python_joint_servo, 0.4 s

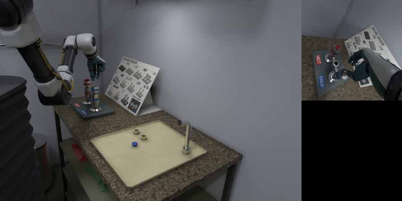R joints 24 5 102 -2 -89 10, 541 -279 209, 1 0 -100, 98 -20 1, 23, tips 15 28 124, 25 67 125, 6 65 125, -10 40 63, -21 39 57. Torso joints 460. Base. Camera -580 -523 512, 93 -6 -36, -4 -100 5
arm.servo_j([0.423, 0.095, 1.775, -0.027, -1.552, 0.179])
arm.gripper.move(0.023)
arm.move_thumb(0.015, 0.028, 0.124)
arm.move_index(0.025, 0.067, 0.125)
arm.move_middle(0.006, 0.065, 0.125)
arm.move_ring(-0.010, 0.040, 0.063)
arm.move_little(-0.021, 0.039, 0.057)
torso.move(0.460)
base.move(0.000, 0.000, 0.000)

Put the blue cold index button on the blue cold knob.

arm.servo_j([0.141, 0.436, 2.088, 0.215, -1.600, 0.436])
arm.gripper.move(0.032)
arm.move_thumb(0.015, 0.023, 0.125)
arm.move_index(0.025, 0.070, 0.125)
arm.move_middle(0.006, 0.071, 0.126)
arm.move_ring(-0.010, 0.040, 0.066)
arm.move_little(-0.021, 0.039, 0.060)
base.move(0.000, 0.000, 0.001)
